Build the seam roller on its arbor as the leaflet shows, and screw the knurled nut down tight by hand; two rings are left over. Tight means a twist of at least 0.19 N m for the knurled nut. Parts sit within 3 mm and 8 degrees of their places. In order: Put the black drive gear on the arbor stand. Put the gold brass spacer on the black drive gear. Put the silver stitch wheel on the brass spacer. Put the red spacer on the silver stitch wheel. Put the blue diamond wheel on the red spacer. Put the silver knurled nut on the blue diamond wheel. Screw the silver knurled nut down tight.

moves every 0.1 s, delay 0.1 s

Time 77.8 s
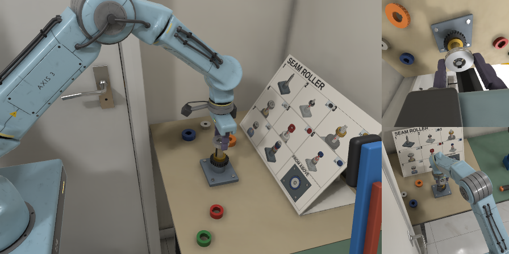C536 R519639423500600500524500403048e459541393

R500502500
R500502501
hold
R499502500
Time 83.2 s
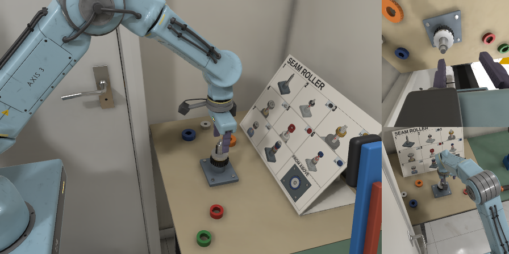C536 R517632414500600500526500403059e456534386

R498501478500499500500
R498503479499498500500
R498505478499498500497
R498506480
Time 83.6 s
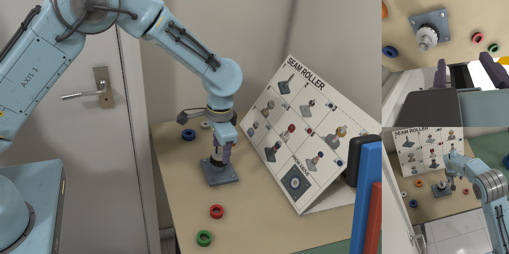C536 R516633404500600500528500404057e456532381

R499507480500499500497
R499509481
R499509481500499500500
R498510483500499500500
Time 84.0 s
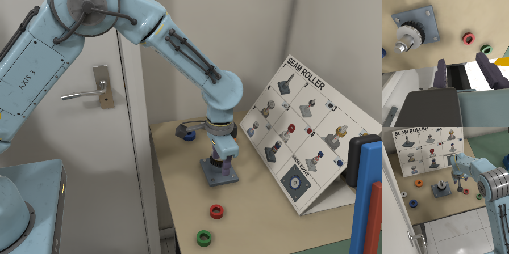C536 R516637396500600500529500404054e458532377

R499512483500498500495
R499514485
R499515486500499500500
R499516487
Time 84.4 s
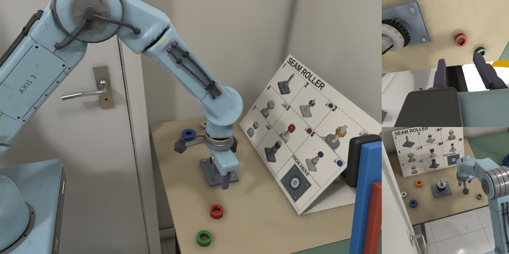C536 R515643389500600500532500405049e460533374

R499517488500499500500
R499518489500499500500
R499520491500499500500
R499520494
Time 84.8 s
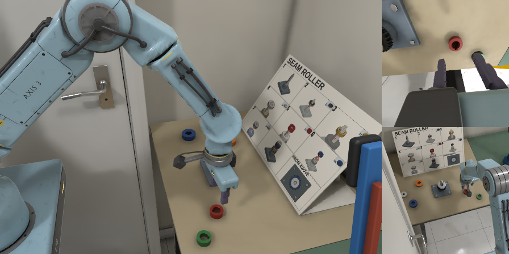C536 R515651384500600500533500406049e464537372

R499518498
R498517499
R499515499
R500512500
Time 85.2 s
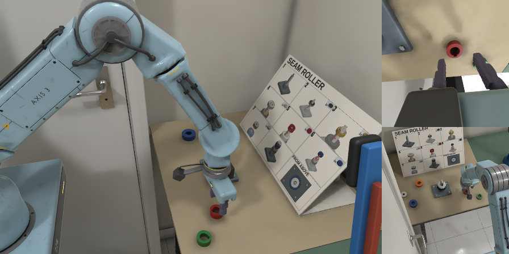C536 R514658383500600500533500406049e467540372

R500508501
hold
R500501500
hold
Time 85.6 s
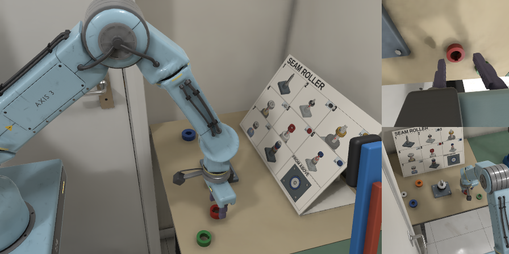C536 R514661383500600500533500406049e469543372

hold
R500501499
R501503499
R501505499
R500506500
R500506500
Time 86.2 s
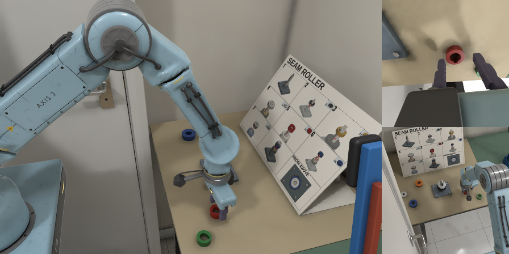C536 R515663383500600500533500406049e470544372

R499506500
R500507500
R500507499
R500506499
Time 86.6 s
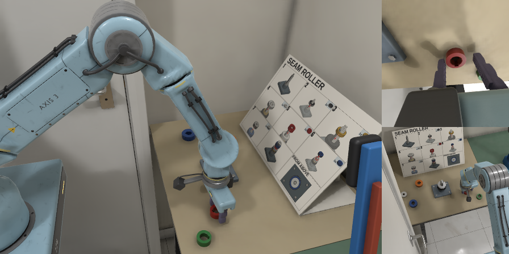C536 R515666383500600500533500406049e471546373

R499504499
hold
hold
R501500500500500500460
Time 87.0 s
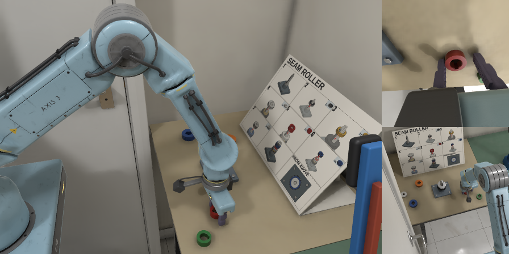C536 R514667383500600500533500406049e472547373

R501500500500500500460
R500500500500500500460
R499499500500500500461
hold
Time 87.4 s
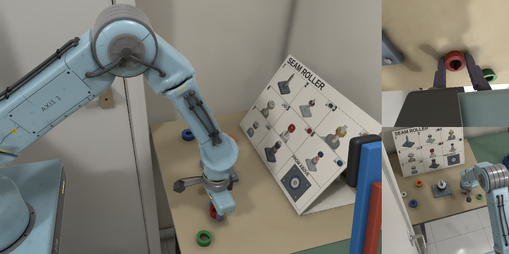C536 R514667383500600500533500406034e472547373

R500500500
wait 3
R500499500
R500497500
R500494501
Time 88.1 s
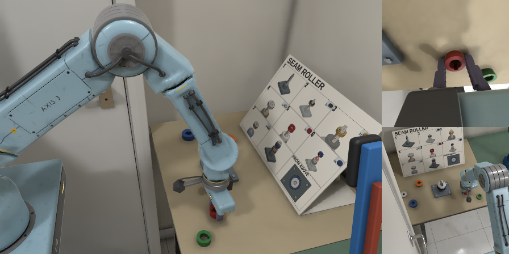C536 R514667383500600500533500406034e472547373

R500492501
R500490501
R499489500
R499488500
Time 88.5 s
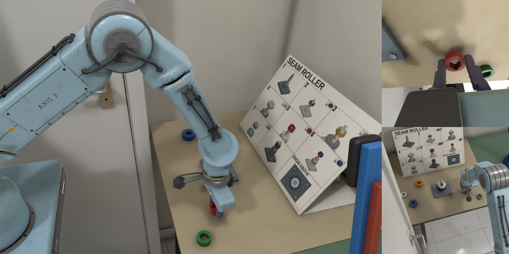C536 R514663383500600500533500406034e469544372

R500487500
R500487501
R500487502
R499488502500501500500
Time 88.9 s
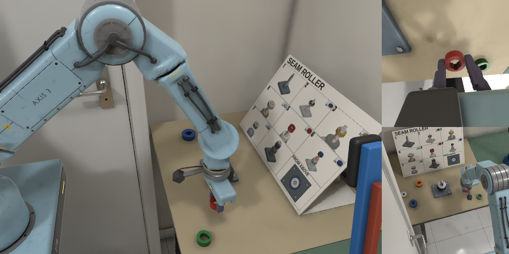C536 R514657383500600500533500406034e467540372

R500488502
R500488503500501500500
R501488504
R501488504
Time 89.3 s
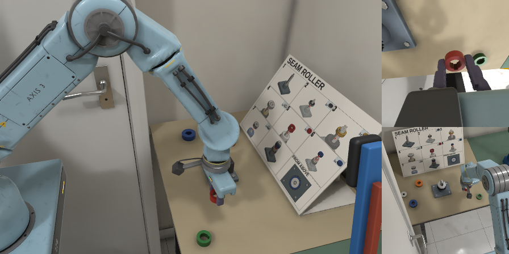C536 R514652385500600500532500405034e464537372

R501488504500501500500
R501488505
R500489506
R500490506
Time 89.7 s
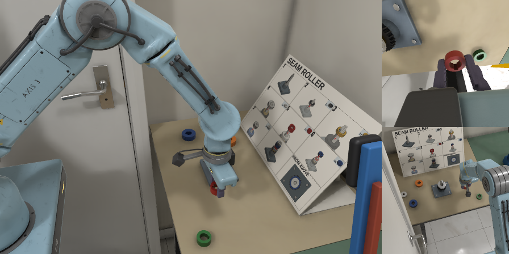C536 R514647386500600500531500405034e462535373

R500490506500501500500
R501490507
R501491507
R502491507
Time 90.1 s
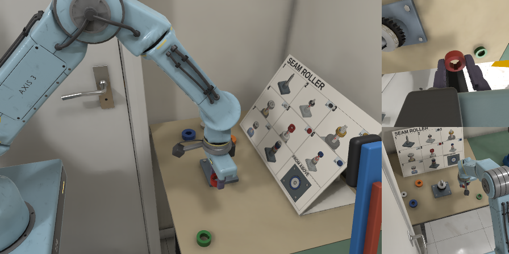C536 R515642389500600500530500405034e459533374

R502490508500501500500
R501490509
R500491509500501500500
R501491510
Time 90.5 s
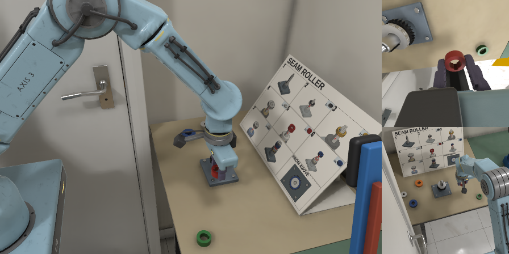C536 R515638393500600500529500404034e457531376

R501491511
R501491511
R501492509500501500500
R501493510
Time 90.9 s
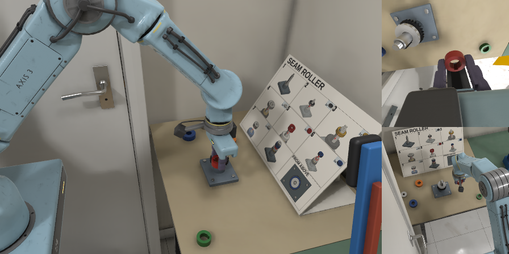C536 R516634398500600500529500404034e456531378

R501495511
R501497510500501500500
R502499510
R502499511
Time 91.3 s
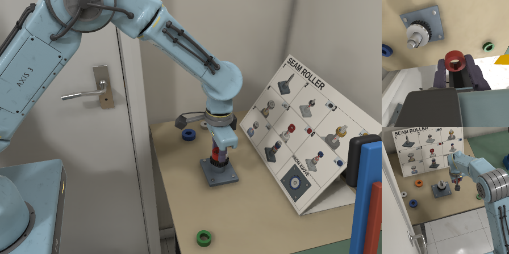C536 R516632402500600500527500404034e455531380

R502499512
R502499512500501500500
R502500512
R502501513
